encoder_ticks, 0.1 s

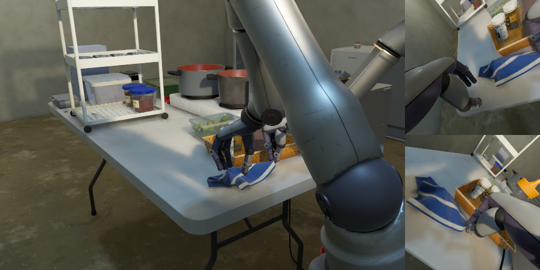R joints -22 55 104 -139 19 121, 582 88 59, 10 -1 -100, 87 48 8, 0, tips 17 42 138, 23 55 138, 5 53 138, -12 53 134. L joints -2 24 144 -118 44 143, 457 252 99, -2 2 -100, -83 -55 1, 40, tips 16 -23 137, 25 -79 138, 6 -80 137, -14 -80 134. Camera -368 519 481, 93 -20 -32, -22 -98 -3
1802,2677,3232,472,2264,3427,0,17,42,138,23,55,138,5,53,138,-12,53,134,2025,2327,3682,711,2550,3672,40,16,-23,137,25,-79,138,6,-80,137,-14,-80,134

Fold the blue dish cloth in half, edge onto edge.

1827,2677,3235,431,2260,3440,0,20,72,125,21,37,130,5,44,134,-12,54,134,2026,2326,3681,711,2548,3670,40,16,-22,137,25,-80,138,5,-80,137,-15,-80,134
